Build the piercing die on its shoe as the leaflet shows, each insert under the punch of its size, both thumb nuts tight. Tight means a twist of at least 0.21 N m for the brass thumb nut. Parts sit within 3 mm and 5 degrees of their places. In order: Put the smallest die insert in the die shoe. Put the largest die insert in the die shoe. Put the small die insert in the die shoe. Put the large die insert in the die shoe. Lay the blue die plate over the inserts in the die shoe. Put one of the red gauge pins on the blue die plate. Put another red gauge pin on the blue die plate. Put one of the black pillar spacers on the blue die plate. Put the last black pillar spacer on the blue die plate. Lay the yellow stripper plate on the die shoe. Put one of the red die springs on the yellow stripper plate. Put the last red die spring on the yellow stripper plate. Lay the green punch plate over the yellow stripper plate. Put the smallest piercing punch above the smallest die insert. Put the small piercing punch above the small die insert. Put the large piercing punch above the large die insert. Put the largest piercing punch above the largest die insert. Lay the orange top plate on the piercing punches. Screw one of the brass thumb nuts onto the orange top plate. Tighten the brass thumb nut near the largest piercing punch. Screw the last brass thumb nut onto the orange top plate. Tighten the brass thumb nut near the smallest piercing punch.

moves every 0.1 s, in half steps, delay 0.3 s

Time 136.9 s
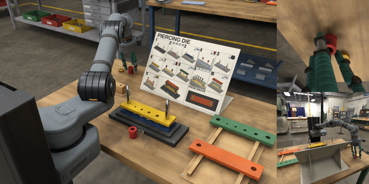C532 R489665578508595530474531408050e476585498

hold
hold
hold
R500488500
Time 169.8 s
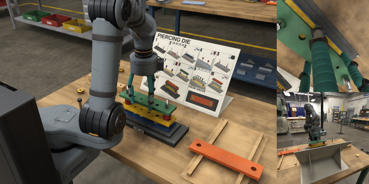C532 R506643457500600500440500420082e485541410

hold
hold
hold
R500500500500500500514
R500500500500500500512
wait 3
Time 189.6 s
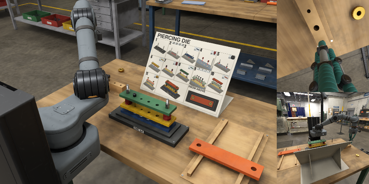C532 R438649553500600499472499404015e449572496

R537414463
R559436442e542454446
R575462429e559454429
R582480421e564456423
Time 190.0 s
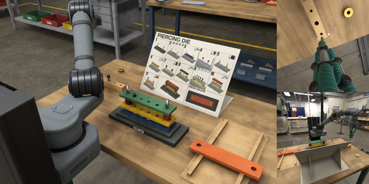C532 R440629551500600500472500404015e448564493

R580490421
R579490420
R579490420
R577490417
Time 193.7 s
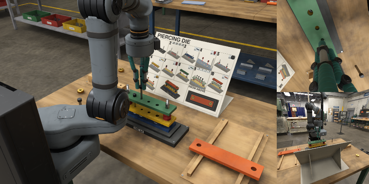C532 R503628462500600500472500404015e480537409

R502510501
R502510501
R502512501
R502512501
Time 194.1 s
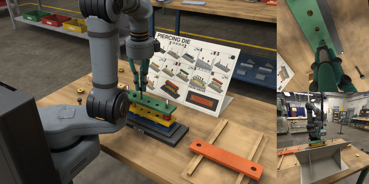C532 R503630462500600500472500404015e481537410

R502510501
R502510501
R502512501
R502512501
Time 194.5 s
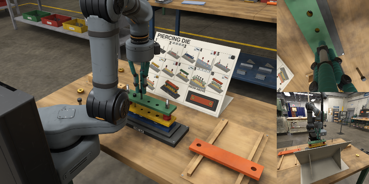C532 R503632462500600500472500404015e481537411

R502510501
R502510501
R502512501
R502512501
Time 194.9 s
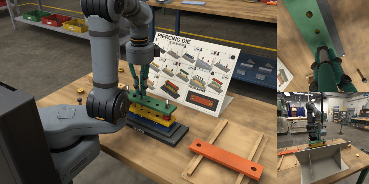C532 R503635461500600500472500404015e481537412

R502510501
R502510501
R502510501
R502512501
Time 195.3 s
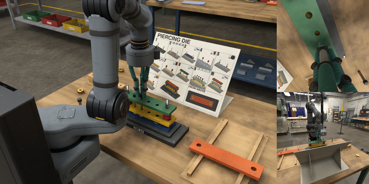C532 R502637461500600500472500404015e482537413

R504512502
R504510502
hold
R502500501500500500500
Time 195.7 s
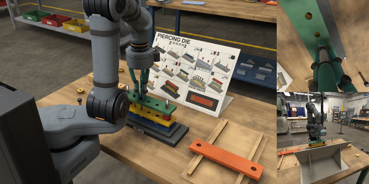C532 R502639461500600500472500404015e482537414

hold
hold
hold
hold
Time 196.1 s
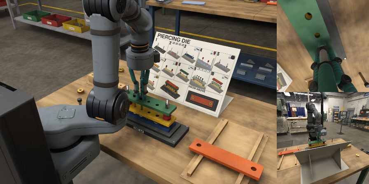C532 R502640461500600500472500404015e482537414

hold
R502500501500500500514
R504500502500500500507
hold
R500500500
hold
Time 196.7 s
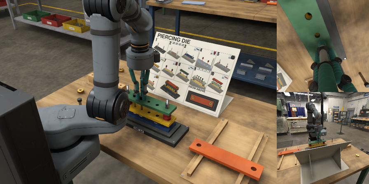C532 R502640461500600500472500404015e482537414

hold
hold
R500488500
R499474502
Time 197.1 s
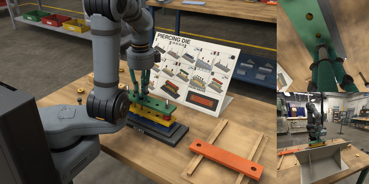C532 R503640462500600500472500404022e482537414

R498468514
R497470533500500500506
R496482563
R490498587
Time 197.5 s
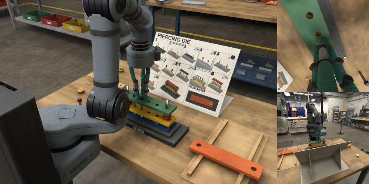C532 R503637462500600500472500404022e482537413

R478508599
R464508602
R451508597
R442508593
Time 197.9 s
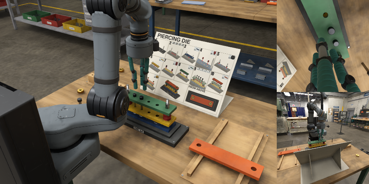C532 R502633474500600500472500404028e483538423

R437510589
R434510587
R433510585
R431510584
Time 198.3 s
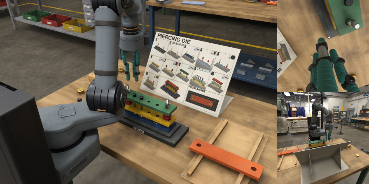C532 R492635495500600499472499404028e481541442

R433510585
R433510585
R437510578
R446510568
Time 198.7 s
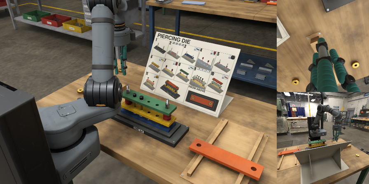C532 R478637514500600499472499404028e475546458

R460506549
R477502529
R490500513
hold
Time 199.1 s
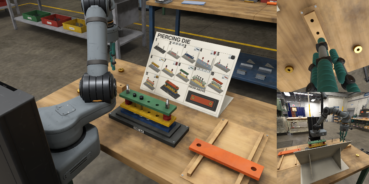C532 R465639531500600499472499404028e466552474

hold
hold
hold
hold
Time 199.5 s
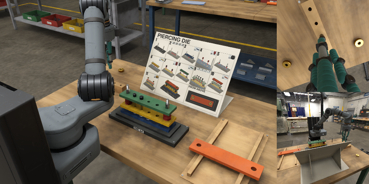C532 R461640535500600500472500404028e464554478

R501500498
hold
hold
hold
R500508500
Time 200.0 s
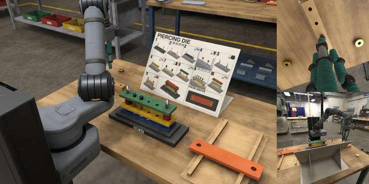C532 R462640535500600500472500404028e464554477

R500520500
R500534500
R498544499e507518505
R500544500
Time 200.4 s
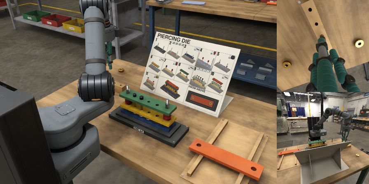C532 R462641535500600500472500404028e464554477

R502538501
R500530500
R498522499
R500510500
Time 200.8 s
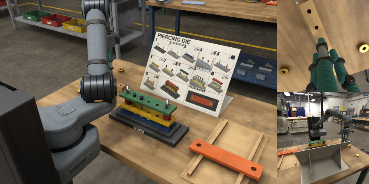C532 R462650535501600500472500404028e465557479

hold
R500500500
R500500500500500500482
R500500500
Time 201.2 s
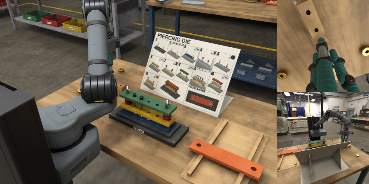C532 R462654535500600500472500404028e465559480

hold
hold
hold
hold
R500500500500500500492
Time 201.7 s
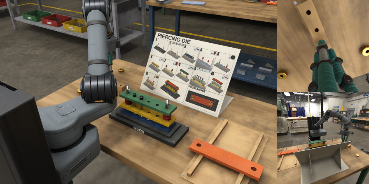C532 R462654535500600500472500404018e465559480

hold
hold
hold
hold
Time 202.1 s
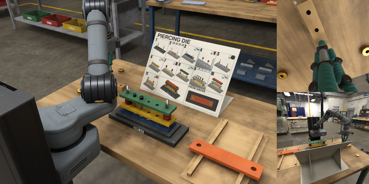C532 R462654535500600500472500404017e465559480

R500488500
R500470500
R500444500
R501420498
R502404494
R505400487
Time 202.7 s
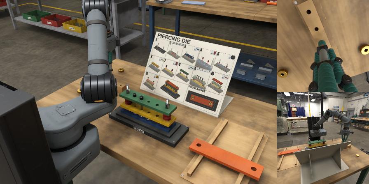C532 R462651535500600500472500404017e465557479

R515410474
R525428461
R526456459
R525478461
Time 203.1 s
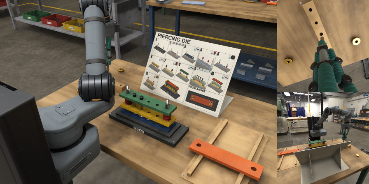C532 R462632534500600501472501404017e465551474

R527488455
R536490444
R548490425500500500500
R554490412
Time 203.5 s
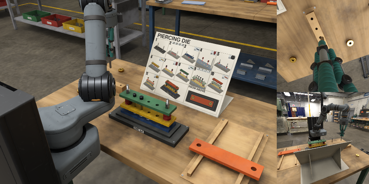C532 R467621525500600501472501404017e467546466

R558494407
R558496407497498501500
R558498407
R558498407
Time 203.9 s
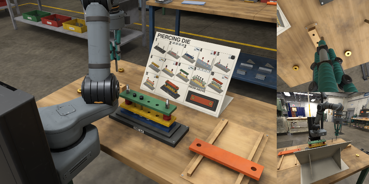C532 R477619510500600501472501404017e472541450

R558500407498500499500
R560500408
R560498408e513498427
R558498407498498499500
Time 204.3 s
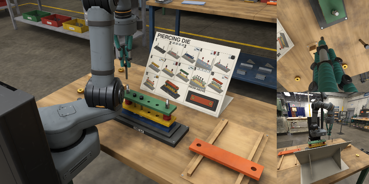C532 R489618490500600501473501404017e477537431

R554498412498498499500
R549500423
R536504444
R523508464
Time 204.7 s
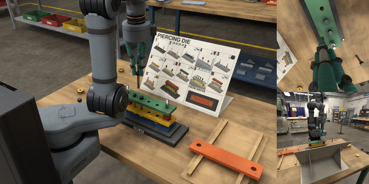C532 R502618470500600501474501404017e479537415

R511516483
R503522497
R500516500
hold
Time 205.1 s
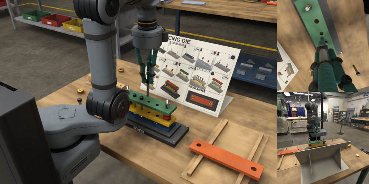C532 R509619456500600501474501403017e478537406

hold
R500500500
R499504502
R499506502
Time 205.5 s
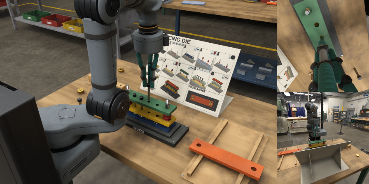C532 R510622456500600500474500403017e479537407

R497508501
R498510499
R500510500
R500510500
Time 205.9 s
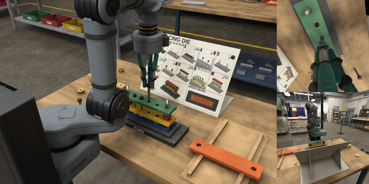C532 R510623456500600500474500403017e479537407

R500510500
R500510500
R500510500
R500512500
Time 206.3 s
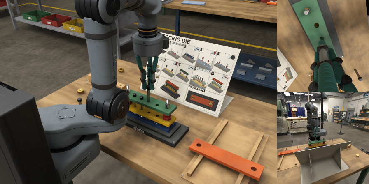C532 R510625456500600500474501403017e479537407

R500512500
R500510500
R500510500
R500510500
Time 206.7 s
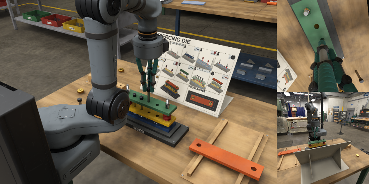C532 R510627456500600500474500403017e479537408

R500510500
R500510500
R500510500
R500510500
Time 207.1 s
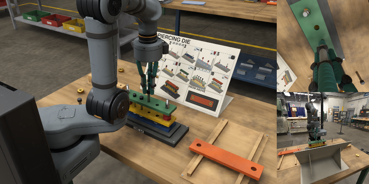C532 R510630456500600500474500403017e480537409

R500510500
R500510500
R500510500
R500510500
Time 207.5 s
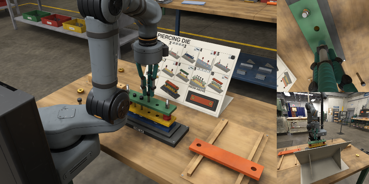C532 R510632456500600500474500403017e480537409

R500512500
R500512500
R500510500
R500510500
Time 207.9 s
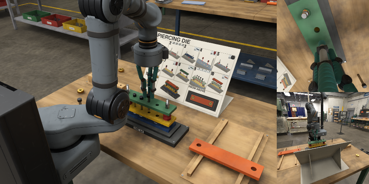C532 R510634456500600500474500403017e481537410

R500510500
R500510500
R500510500
R500510500
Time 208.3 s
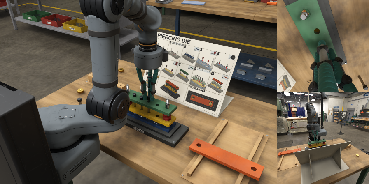C532 R510637456500600500474500403017e481537411

R500510500
R500510500
R500500500
hold
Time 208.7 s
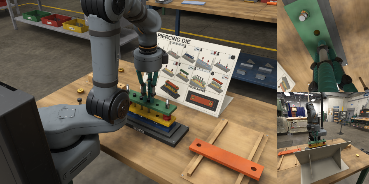C532 R510639456500600500474500403017e482537412

hold
hold
hold
hold
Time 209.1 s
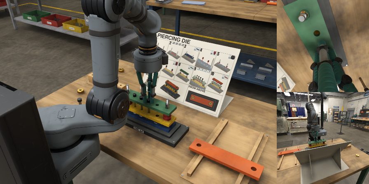C532 R509640456500600500474501403017e482537412

R500500500500500500514
R500500500500500500507
hold
hold
hold
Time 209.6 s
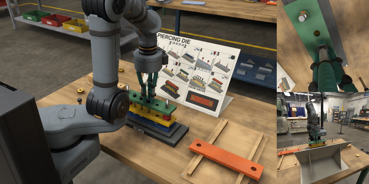C532 R510640456500600501474501403020e482537412

hold
R500488500
R498476499
R487468501
R471468503500502500506
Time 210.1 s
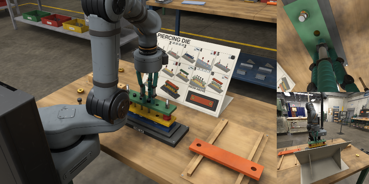C532 R509640456500600500474500403024e482537412

R443482507500504500500
R417498507497506501500
R401504509497506501500e490502483
R396506511499506502500e505500487
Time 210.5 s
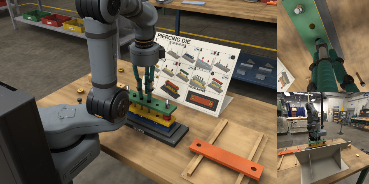C532 R505633457501600501473501404025e479537409

R396508516501506503500e512500503
R396508522500508504500e511498522
R396510531498508504500e504498543
R398512538498506504500
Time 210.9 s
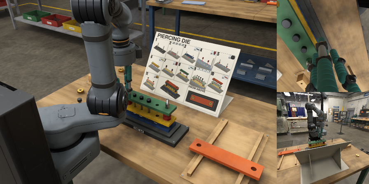C532 R484634459502600500468501405030e476537405

R402514544500506504500
R404512549500508504500
R407514552500508504500
R410514556501506503500
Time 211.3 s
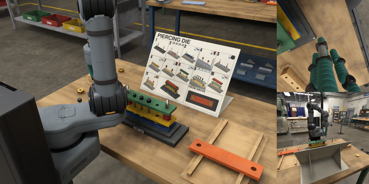C532 R463636466502600499464500407030e477536413

R418514553501506503500
R429512546501506503500
R449510533
R470506520
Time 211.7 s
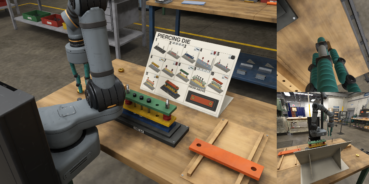C532 R444639477501600499459500409030e469537430

R487502510
R497500503502502501500
hold
hold
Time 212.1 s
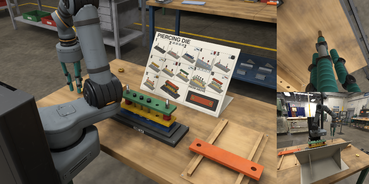C532 R434641483500600499457499410030e462539440

R502508501
R502518501
R504534500
R505544498
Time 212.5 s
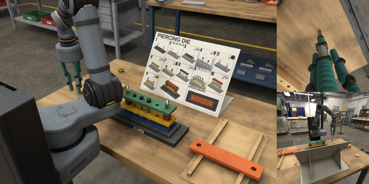C532 R434641484500600500456500410030e462539440

R504544500
R502538501
R500528500
R500520500
